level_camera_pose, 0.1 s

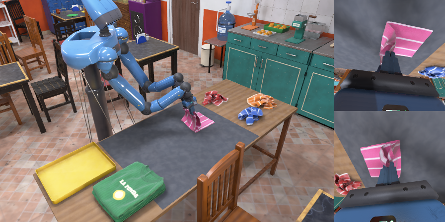R 152 1041 1517, 23 97 4, -78 21 -59, 4. L 107 1037 1602, 23 93 -29, 80 -1 60, 2. Base. Camera 1981, -2 56 83, 100 3 0
R538760629523597504422521441004 L527759651523593471580499560002 B500500500

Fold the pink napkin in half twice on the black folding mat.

R533762625522597503422520441004 L522761647524593471580498560004
